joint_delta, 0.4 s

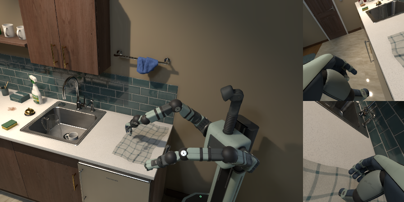R joints 134 10 -12 77 41 -35 40, 547 -482 993, 0 0 -100, 8 -100 0, 34, tips 13 16 104, 18 63 105, 3 63 105, -10 63 102. L joints 129 8 46 71 15 -32 -11, 604 -45 1071, -20 -40 -90, -92 40 3, 24, tips 13 -14 104, 13 -63 105, 5 -37 62, -8 -33 55. Torso joints 683. Camera 1137 791 2086, -45 -74 -50, -87 48 7

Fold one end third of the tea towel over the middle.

R450477519413422509418501t500500500i500500500m500500499r500500500 L362424546376415487494497t499497500i499501500m501500500r500500500
